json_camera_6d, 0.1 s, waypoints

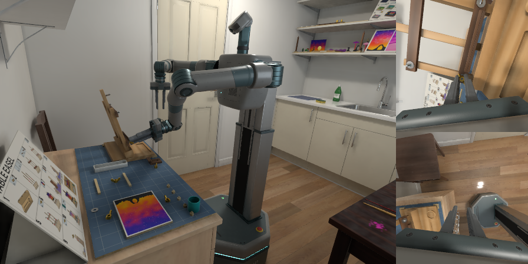R -253 -167 1473, -5 95 31, 96 -4 29, 30. L -349 46 1150, -83 37 -41, -2 71 70, 14. Base. Camera 1324, 5 -95 -31
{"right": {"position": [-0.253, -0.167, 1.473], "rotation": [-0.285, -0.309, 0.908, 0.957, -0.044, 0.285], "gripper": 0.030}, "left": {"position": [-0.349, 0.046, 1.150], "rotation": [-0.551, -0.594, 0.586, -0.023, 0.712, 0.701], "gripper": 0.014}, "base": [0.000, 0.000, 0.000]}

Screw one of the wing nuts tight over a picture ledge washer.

{"right": {"position": [-0.253, -0.167, 1.474], "rotation": [-0.287, -0.308, 0.907, 0.956, -0.037, 0.290], "gripper": 0.030}, "left": {"position": [-0.348, 0.046, 1.149], "rotation": [-0.514, -0.255, 0.819, 0.207, 0.890, 0.407], "gripper": 0.000}, "base": [0.000, 0.000, 0.000]}
